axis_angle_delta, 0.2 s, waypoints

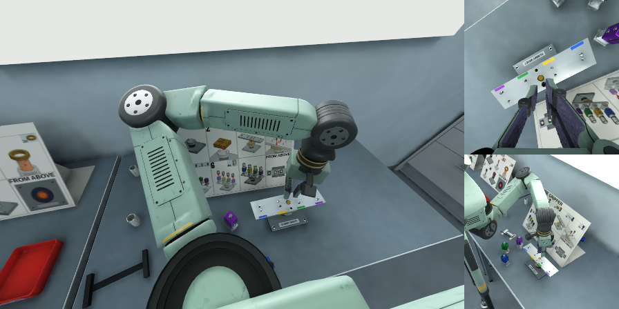R 420 -241 124, 0 0 -100, 47 88 0, 15. Base. Head -12 48. Camera 233 -16 544, 65 -14 -74, -21 -98 0

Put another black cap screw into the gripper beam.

position: 0.0 -1.1 0.8; rotation: 0.00 0.00 1.00 6.7; gripper: 2.8
base: 0.0 0.0 0.0
head: -0.1 0.0
